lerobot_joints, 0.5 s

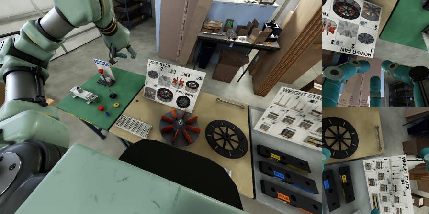R joints 2 79 42 118 -119 112 -151, 397 -451 446, 62 26 -74, 67 -66 33, 142, tips 0 -82 147, 71 41 147, -71 41 147. L joints 95 59 -62 122 123 -131 59, 498 316 443, 57 10 -81, -59 74 -33, 21, tips 0 19 147, 16 -9 147, -16 -9 146. Torso joints 428. Base. Head 19 52. Camera 90 21 676, 58 20 -79, 33 -94 0
{"right_j1.pos": 2.5, "right_j2.pos": 79.2, "right_j3.pos": 41.6, "right_j4.pos": 118.2, "right_j5.pos": -118.6, "right_j6.pos": 111.8, "right_j7.pos": -151.1, "right_grip.pos": 100, "right_thumb_x.pos": 0.0, "right_thumb_y.pos": -81.8, "right_thumb_z.pos": 146.7, "right_index_x.pos": 70.8, "right_index_y.pos": 40.8, "right_index_z.pos": 146.7, "right_middle_x.pos": -70.8, "right_middle_y.pos": 40.8, "right_middle_z.pos": 146.7, "left_j1.pos": 95.4, "left_j2.pos": 58.9, "left_j3.pos": -62.1, "left_j4.pos": 122.4, "left_j5.pos": 123.2, "left_j6.pos": -131.4, "left_j7.pos": 58.5, "left_grip.pos": 15, "left_thumb_x.pos": 0.0, "left_thumb_y.pos": 18.9, "left_thumb_z.pos": 146.8, "left_index_x.pos": 15.9, "left_index_y.pos": -9.2, "left_index_z.pos": 146.6, "left_middle_x.pos": -15.5, "left_middle_y.pos": -9.2, "left_middle_z.pos": 146.1, "t1.pos": 428.1, "forward.pos": 0.0, "left.pos": 0.0, "turn_left.pos": 0.0, "pan.pos": 19.1, "tilt.pos": 52.4}

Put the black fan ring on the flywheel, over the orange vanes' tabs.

{"right_j1.pos": 2.5, "right_j2.pos": 79.3, "right_j3.pos": 41.3, "right_j4.pos": 118.0, "right_j5.pos": -118.5, "right_j6.pos": 111.5, "right_j7.pos": -151.1, "right_grip.pos": 100, "right_thumb_x.pos": 0.0, "right_thumb_y.pos": -81.8, "right_thumb_z.pos": 146.7, "right_index_x.pos": 70.7, "right_index_y.pos": 40.7, "right_index_z.pos": 146.8, "right_middle_x.pos": -70.7, "right_middle_y.pos": 40.7, "right_middle_z.pos": 146.8, "left_j1.pos": 95.2, "left_j2.pos": 58.7, "left_j3.pos": -62.1, "left_j4.pos": 122.2, "left_j5.pos": 123.0, "left_j6.pos": -131.4, "left_j7.pos": 58.4, "left_grip.pos": 15, "left_thumb_x.pos": 0.0, "left_thumb_y.pos": 19.2, "left_thumb_z.pos": 146.5, "left_index_x.pos": 15.5, "left_index_y.pos": -9.7, "left_index_z.pos": 146.5, "left_middle_x.pos": -15.3, "left_middle_y.pos": -9.1, "left_middle_z.pos": 146.0, "t1.pos": 428.1, "forward.pos": 0.5, "left.pos": 0.1, "turn_left.pos": 0.0, "pan.pos": 19.1, "tilt.pos": 52.4}
